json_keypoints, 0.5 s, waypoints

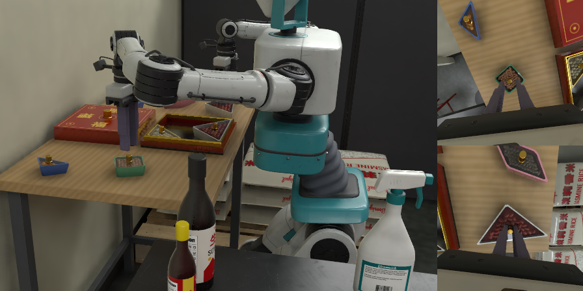R 302 -420 41, 0 1 -100, -18 -98 -1, 14. L 449 175 79, 0 0 -100, -17 -99 0, 31. Base. Camera 3 1379 562, 16 -92 -36, -98 -18 3
{"right": {"points": [301.6, -420.7, 161.2, 304.6, -403.3, 41.3, 298.6, -436.9, 41.1]}, "left": {"points": [448.7, 175.3, 199.4, 444.4, 149.9, 79.4, 452.9, 200.2, 79.3]}, "base": [0.0, 0.0, 0.000]}

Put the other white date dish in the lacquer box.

{"right": {"points": [302.6, -414.4, 217.0, 303.2, -403.7, 97.1, 302.0, -423.7, 97.0]}}
